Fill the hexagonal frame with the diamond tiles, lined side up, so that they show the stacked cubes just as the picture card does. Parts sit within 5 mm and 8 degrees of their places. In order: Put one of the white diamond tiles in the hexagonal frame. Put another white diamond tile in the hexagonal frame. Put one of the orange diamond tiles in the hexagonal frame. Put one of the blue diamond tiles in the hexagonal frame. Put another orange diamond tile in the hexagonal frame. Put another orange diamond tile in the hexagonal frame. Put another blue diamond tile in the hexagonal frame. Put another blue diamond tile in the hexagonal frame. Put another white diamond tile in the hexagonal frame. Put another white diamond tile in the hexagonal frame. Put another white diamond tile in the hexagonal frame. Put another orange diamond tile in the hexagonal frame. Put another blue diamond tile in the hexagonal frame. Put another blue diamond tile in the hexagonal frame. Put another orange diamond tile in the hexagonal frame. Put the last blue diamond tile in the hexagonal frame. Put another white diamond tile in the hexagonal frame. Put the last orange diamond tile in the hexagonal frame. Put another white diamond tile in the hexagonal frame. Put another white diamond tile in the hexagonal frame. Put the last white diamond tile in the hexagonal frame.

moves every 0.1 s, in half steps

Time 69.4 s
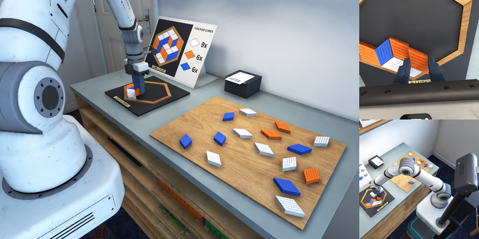C532 R460606470500600500565499424033e450478410

R500504502
R500506502
R500508500
R500510500
R498512498
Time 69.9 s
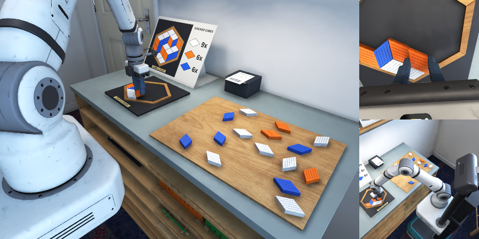C532 R460608470500600499565499424033e450479411

R498508500
R498504498
R496502499
R494502499
hold
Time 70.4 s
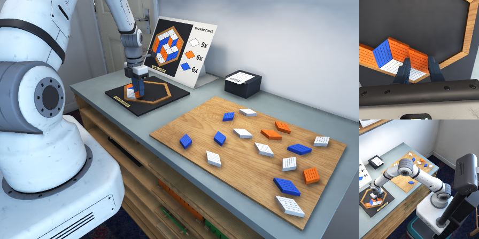C532 R459609470500600500565499424033e450480411

hold
hold
R500498500500500500508
hold
hold
R500500500
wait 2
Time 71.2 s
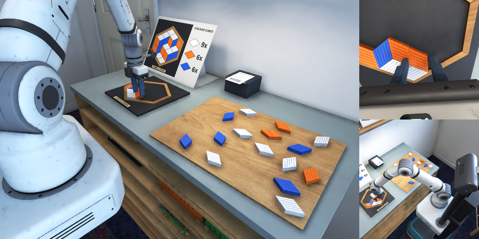C532 R459609470500600499565499424041e449480411

R500492500
R500484500500500500504
R505472497
R512464491
R535466480500496500500
